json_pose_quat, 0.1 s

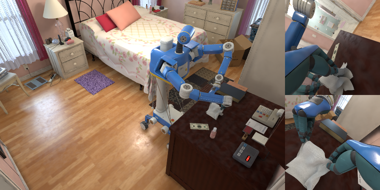R 632 -82 927, -15 0 -99, -3 100 1, 4, tips 16 39 123, 21 58 124, 4 59 124. L 514 -59 917, 31 -25 -92, 2 97 -25, 0, tips 13 -40 125, 16 -53 126, 6 -45 63. Base. Camera 1011 -1387 2121, -55 51 -66, 69 72 -2
{"right": {"position": [0.632, -0.082, 0.927], "rotation": [0.076, 0.015, -0.997, -0.002], "gripper": 0.004, "thumb": [0.016, 0.039, 0.123], "index": [0.021, 0.058, 0.124], "middle": [0.004, 0.059, 0.124]}, "left": {"position": [0.514, -0.059, 0.917], "rotation": [0.159, -0.013, 0.979, -0.128], "gripper": 0.000, "thumb": [0.013, -0.040, 0.125], "index": [0.016, -0.053, 0.126], "middle": [0.006, -0.045, 0.063]}, "base": [0.000, 0.000, 0.000]}

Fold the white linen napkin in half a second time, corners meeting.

{"right": {"gripper": 0.025, "thumb": [0.015, 0.027, 0.124], "index": [0.021, 0.066, 0.125], "middle": [0.004, 0.066, 0.125]}, "left": {"thumb": [0.016, -0.059, 0.118], "index": [0.020, -0.033, 0.118]}}
